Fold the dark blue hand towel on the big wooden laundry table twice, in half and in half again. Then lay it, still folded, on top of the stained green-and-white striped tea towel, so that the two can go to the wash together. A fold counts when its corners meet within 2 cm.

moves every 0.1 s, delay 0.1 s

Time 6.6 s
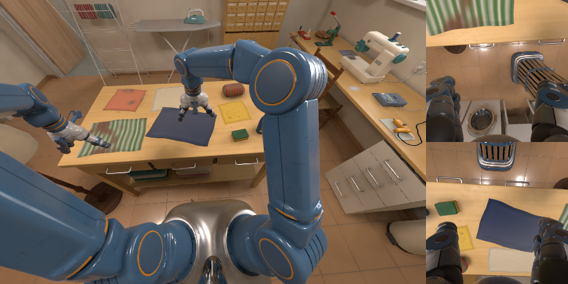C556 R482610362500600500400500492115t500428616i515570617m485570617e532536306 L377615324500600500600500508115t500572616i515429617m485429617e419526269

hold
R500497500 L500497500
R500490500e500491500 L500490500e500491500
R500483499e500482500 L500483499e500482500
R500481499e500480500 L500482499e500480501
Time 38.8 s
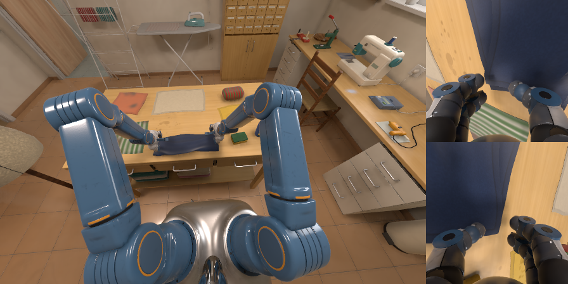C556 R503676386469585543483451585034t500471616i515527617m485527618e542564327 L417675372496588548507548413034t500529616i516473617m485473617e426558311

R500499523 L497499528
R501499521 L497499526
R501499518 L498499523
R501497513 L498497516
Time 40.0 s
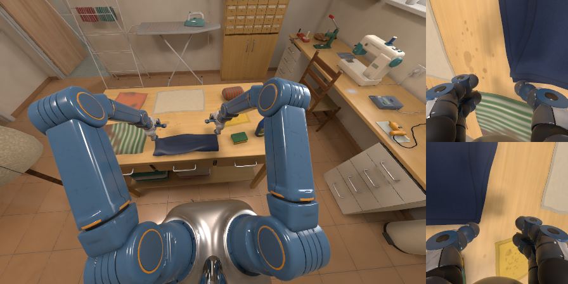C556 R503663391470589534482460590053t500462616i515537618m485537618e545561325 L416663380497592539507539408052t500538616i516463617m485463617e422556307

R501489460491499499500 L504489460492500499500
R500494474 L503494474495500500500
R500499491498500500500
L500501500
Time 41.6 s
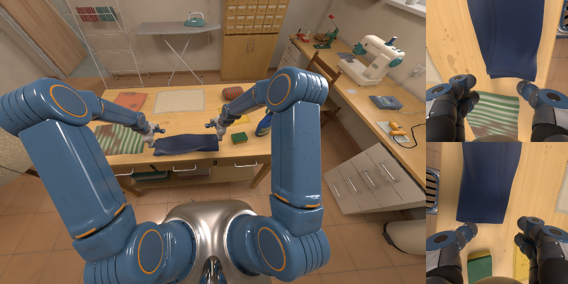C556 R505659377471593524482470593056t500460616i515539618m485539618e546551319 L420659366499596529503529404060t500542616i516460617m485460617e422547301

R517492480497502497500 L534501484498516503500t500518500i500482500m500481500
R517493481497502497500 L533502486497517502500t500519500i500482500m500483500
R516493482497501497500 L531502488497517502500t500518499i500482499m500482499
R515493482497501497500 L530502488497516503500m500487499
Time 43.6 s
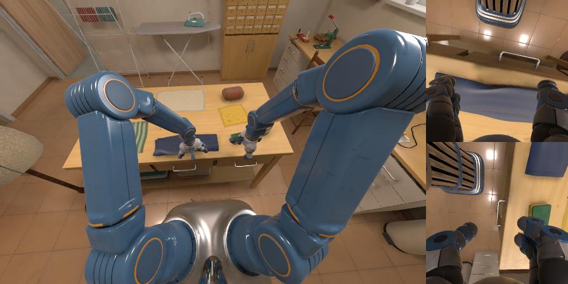C556 R539644339494600506490494599056t500460616i515539618m485539618e554527294 L473668347502600505405504471115t500572615i516430617m485429617e444549310

R513495485496502496500 L509507497498516502500
R513494485497502497500 L507508497498515502500
R512495485498501498500 L506508498498513502500
R512495486498500498500 L504511500499509502500
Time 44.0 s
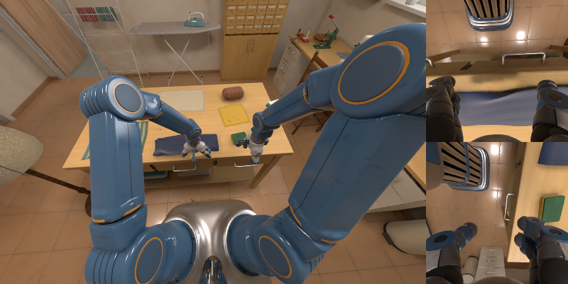C556 R544642332498600501492498600056t500460616i515539618m485539618e555524290 L477671346500600501400500494115t500572615i516430617m485429617e445553313

R512495487499500499500 L501515504
R511495488 L499519506
R511495487 L499521507
R508496490 L500517505
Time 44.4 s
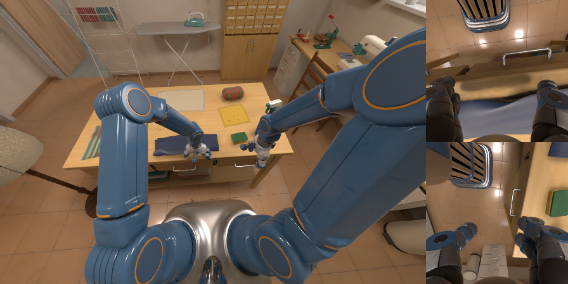C556 R549640327500600500492499600056t500460616i515539618m485539618e559522284 L478678348499600501400499499115t500572615i516430617m485429617e447559317

L500508502500500500500
hold
R500500500
L500499500
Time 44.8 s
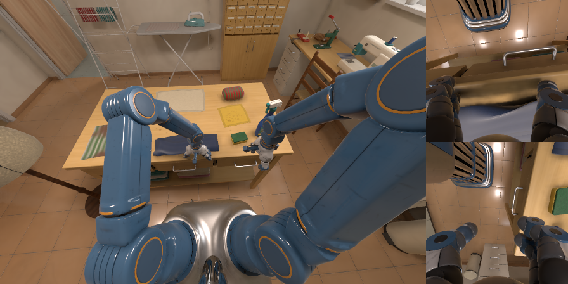C556 R551639325500600500492500600056t500460616i515539618m485539618e560521282 L478682349499600500400499499115t500572615i516430617m485429617e448563319

hold
hold
R500500500 L500500501
hold
hold
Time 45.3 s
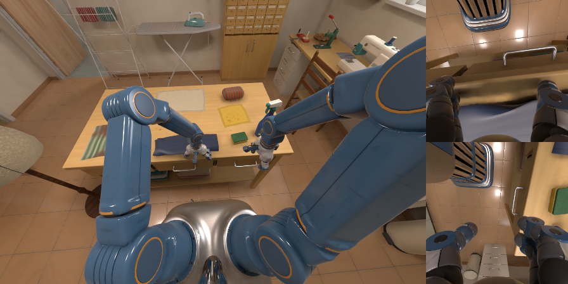C556 R551639325500600500492500600056t500460616i515539618m485539618e560521282 L478682350499600500400499499115t500572615i516430617m485429617e448563319

R500500500
hold
L500499501
L500499506
L499500511
L499500513500496500500
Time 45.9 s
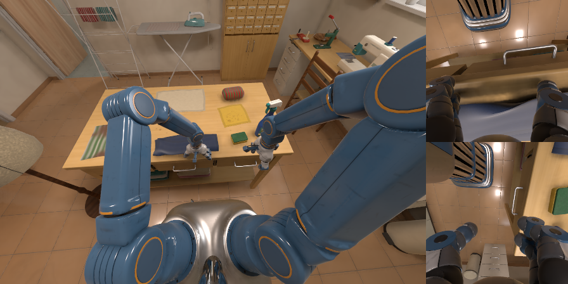C556 R551639325500600500492500600056t500460616i515539618m485539618e560521282 L478682351499600501400499499115t500572615i516430617m485429617e448563319

L500500513500493499500
L500500514500492500500
L500499516500491500500
L501499517500490500500
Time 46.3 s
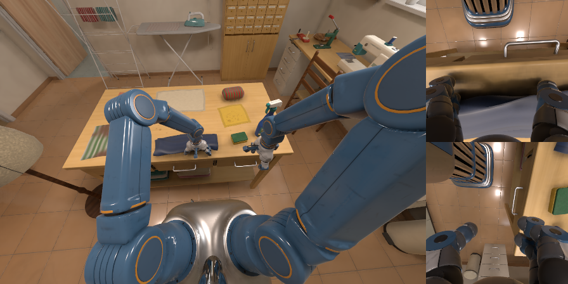C556 R551639325500600500492500600056t500460616i515539618m485539618e560521282 L477682357499600500400499491115t500572615i516430617m485429617e447567320

L501500517500489500500
L500500517500489500500
L500500518500489500500
L500500519500488500500
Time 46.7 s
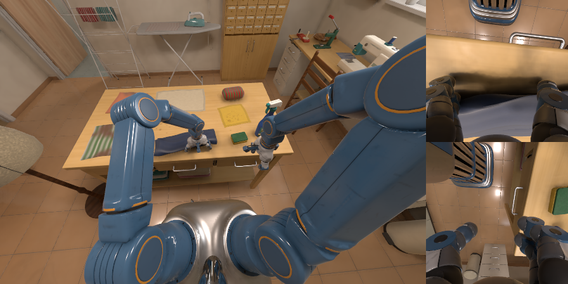C556 R551639325500600500492500600056t500460616i515539618m485539618e560521282 L478682364499600500403499475115t500572615i516430617m485429617e448570322

L499500519501487500500
L496500519501486500500
L494499519500486500500m499500501
L492500519500486500500
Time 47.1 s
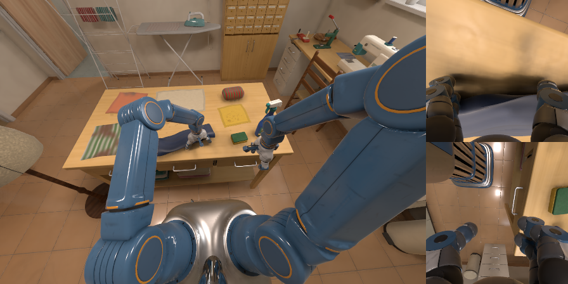C556 R551639325500600500492500600056t500460616i515539618m485539618e560521282 L477682373499600500410499456115t500572615i516430617m485429617e450575323

L490500519500486500500
L488500518500486500500t500499500
L487500517500485500500m499502501
L488500515501485500500m499502500
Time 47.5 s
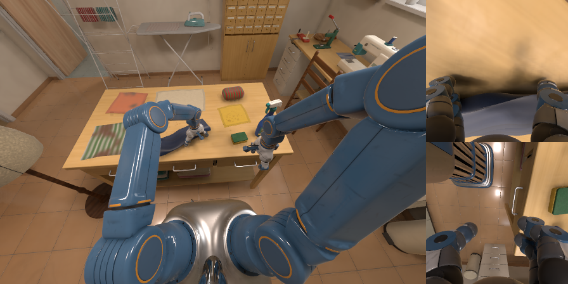C556 R551639325500600500492500600056t500460616i515539618m485539618e560521282 L473681381499600499422499437115t500572616i516430617m485429618e450581325

L488500513501485500500t500499500
L486500511500485500500t500498500
L485500511500485500500t500497501m499500499
L484500510500485500500t500496502
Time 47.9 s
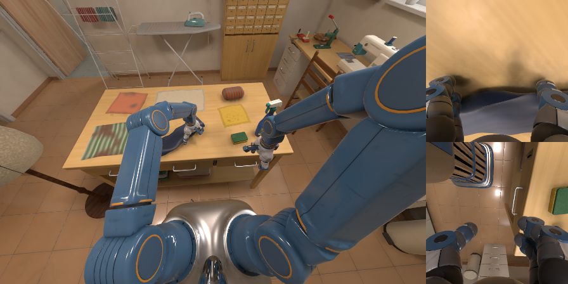C556 R551639325500600500492500600056t500460616i515539618m485539618e560521282 L467681387499600499439499421115t500570616i516430617m485431618e449585325

L484500509500485500500t500496502m499499499
L484500508500486500500t500495502
L484500507500486500500t500495502
L483500505500486500500t500499501m499499500
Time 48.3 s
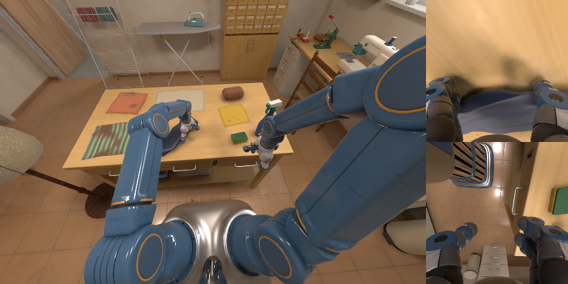C556 R551639325500600500492500600056t500460616i515539618m485539618e560521282 L459682392500600499461499408112t500565618i516430617m485430617e447591326

L483500504500486500500t500506498
L484500504500486500500t500508497
L485500503500487500500
L484500503500488500500
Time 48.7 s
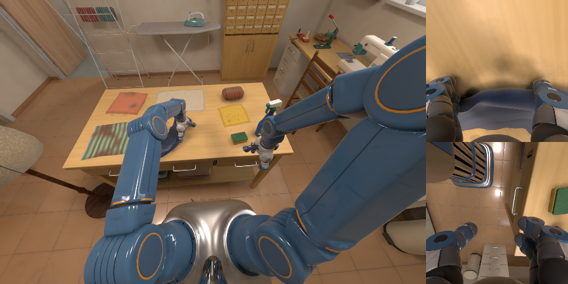C556 R551639325500600500492500600056t500460616i515539618m485539618e560521282 L453682394500600499479499402115t500568617i516430617m485429617e446593326

L484499503500488500500t500502499
L485499502500488500500
L485500502500489500500m499501501
L486500502500490500500
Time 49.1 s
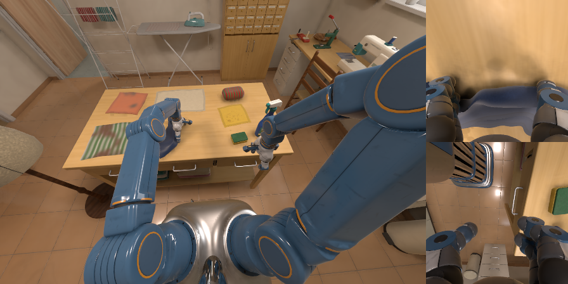C556 R551639325500600500492500600056t500460616i515539618m485539618e560521282 L446681395501600499497499400115t500571616i516430617m485429617e444595325

L486500501500491500500
L487500500500491500500
L488500500500492501500
L493500500
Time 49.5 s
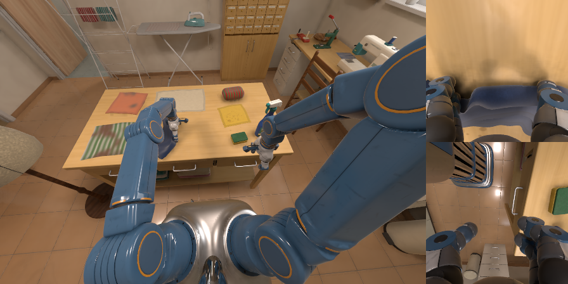C556 R551639325500600500492500600056t500460616i515539618m485539618e560521282 L439681396501600499513499401115t500571616i516430617m485429617e441598325

L498500500500499500500t500501500
hold
hold
L506495500t500495501i500507500m500506500
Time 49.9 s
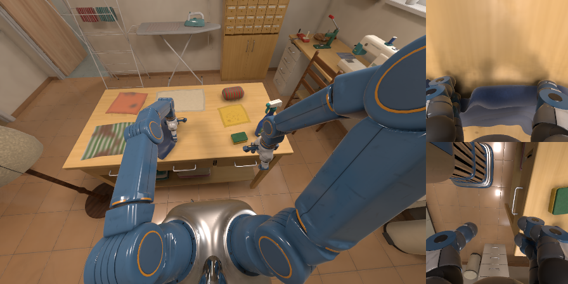C556 R551639325500600500492500600056t500460616i515539618m485539618e560521282 L438682396500600499515499401115t500572615i516430617m485429618e441598325

L511489500t500488501i500512501m500511500
L509481495t500488500i500512500m500511499
L504476488t500490499i500511500m500510499
L500471479t500491499i500511500m500510499e484451490
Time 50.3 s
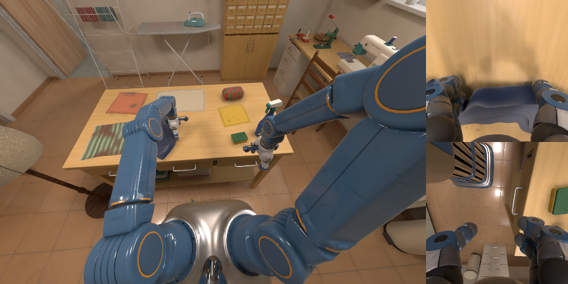C556 R551639325500600500492500600056t500460616i515539618m485539618e560521282 L441677395500600499516499401101t500563617i516440618m485439618e441592325

L498471472t500490500i500511500m500511500
L496477469504500500500t500489500i500511500m500512500
L494485469508501501500t500489500i500511500m500512500
L489491468511501502500t500489500i500511500m500512500
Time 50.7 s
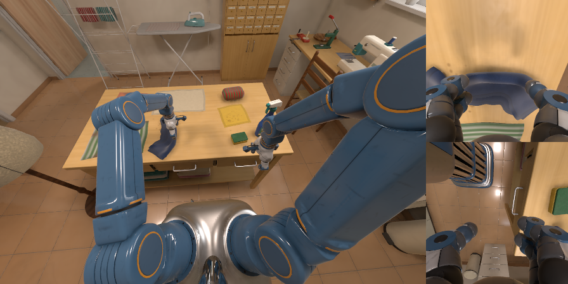C556 R551640325500600500492500600056t500460616i515539618m485539618e560521282 L440665383500600504515504401075t500550616i516453618m485452617e433564316

L485494468514502502500t500489500i500512500m500512500
L480496467515502501500t500488500i500512500m500512500
L477496466515502501500t500488500i500512500m500512500
L474497465515502502500t500497499i500503499m500502499
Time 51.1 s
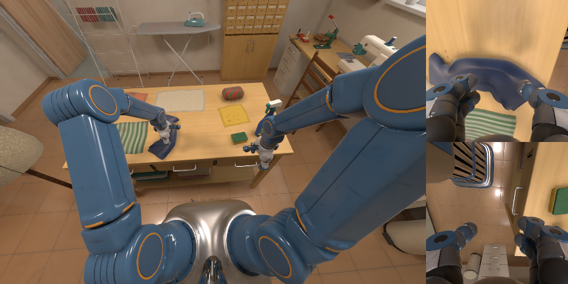C556 R551640325500600500492500600056t500460616i515539618m485539618e560521282 L434663370498597523513523403053t500539616i516464618m485464618e431551308

L473498465515503502500t500493497i500507498m500506498
L471498465516503501500t500495500i500503500m500504500
L470498467515502501500t500496500i500503500m500503500
L480499480509501501500t500494499i500505499m500505499
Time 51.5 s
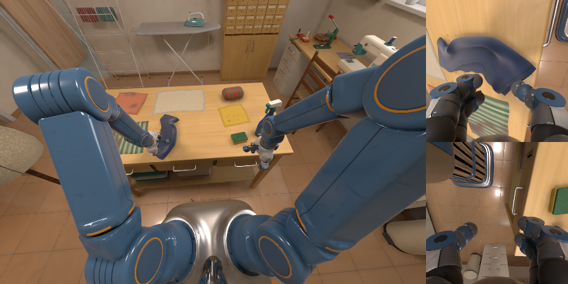C556 R551640325500600500492500600056t500460616i515539618m485539618e560521282 L422662355497589545508545411038t500531615i516471617m485470617e436542303

L493500494503500501500t500501500i499500500m500499500
Lt500497499i500503499m500502499
R501500500 Lt500501501i500499501m500500501
Lt500498500i500501500m500501500
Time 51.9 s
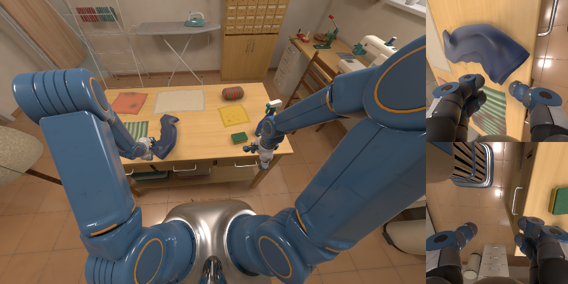C556 R551640325500600500492500600056t500460616i515539618m485539618e560521282 L417662349496585552507553415033t500529615i515473617m485472616e436542303

Lt500495498i500504499m500503499
L499500500t500501500i500499500m500500501
Lt500502501m500499501
L500500499
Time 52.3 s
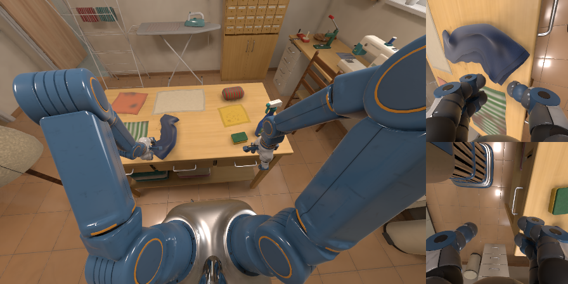C556 R551639325500600500492500600056t500460616i515539618m485539618e560521282 L417662350496585552507552415029t500526614i515475617m485474616e436542303

hold
hold
L500500500
L498503511503500500500
